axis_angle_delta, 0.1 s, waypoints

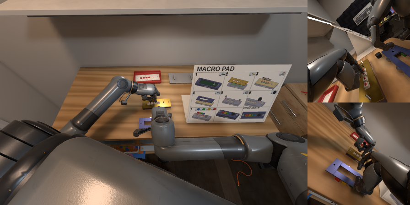R 357 110 55, 9 2 -100, 92 38 9, 9, tips 17 28 108, 26 64 109, 6 43 75, -13 40 67. L 481 165 45, 19 -36 -91, -43 81 -41, 0, tips 23 -43 81, 23 -47 124, 6 -44 75, -13 -40 67. Head 22 56. Camera 116 27 595, 52 21 -83, 37 -93 0

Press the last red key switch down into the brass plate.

right position: 0.0 0.0 0.0; gripper: 1.0; thumb: 0.0 -0.1 0.0; index: 0.0 -0.1 0.0; middle: 0.0 0.0 0.0; ring: 0.0 0.0 0.0
left position: 0.0 0.0 -0.7; thumb: 0.1 -0.1 0.0; index: 0.0 -0.1 0.0; middle: 0.0 0.0 0.1; ring: 0.0 0.0 0.0
head: -0.4 0.0
